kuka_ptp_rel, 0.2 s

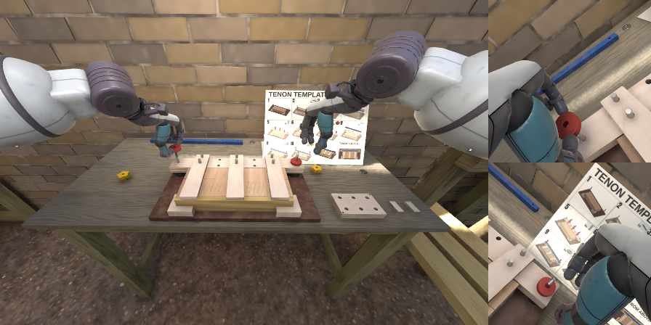R joints 123 51 -70 116 70 -80 44, 735 -130 169, 0 0 -100, 94 34 0, 40, tips 21 28 153, 30 88 154, 6 88 155. L joints 148 72 -106 122 68 -69 57, 701 327 122, 0 0 -100, -100 -4 0, 19, tips 24 -30 133, 25 -85 135, 9 -55 81. Torso joints 285. Camera 263 13 428, 79 12 -60, 15 -99 0

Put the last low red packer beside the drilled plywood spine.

R: GRIP(39.8)
L: PTP_REL {A1 -0.17, A2 0.09, A3 -0.04, A4 -0.01, A5 -0.15, A6 0.16, A7 -0.03}
L: GRIP(15.5)
